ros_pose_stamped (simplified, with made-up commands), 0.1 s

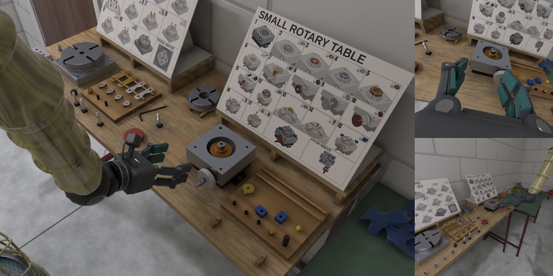R 570 -504 971, 88 -8 -47, -9 -100 -1, 73. Base. Camera 181 -946 1650, 53 45 -71, 65 -76 0
pose: {position: {x: 0.5705, y: -0.5039, z: 0.9711}, orientation: {x: 0.856, y: -0.044, z: 0.514, w: 0.018}}
gripper: {position: 0.0727}
base: {forward: 0.0000, left: 0.0000, turn_left: 0.000}

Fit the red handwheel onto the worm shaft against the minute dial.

pose: {position: {x: 0.5802, y: -0.4727, z: 0.9736}, orientation: {x: 0.896, y: -0.058, z: 0.441, w: 0.012}}
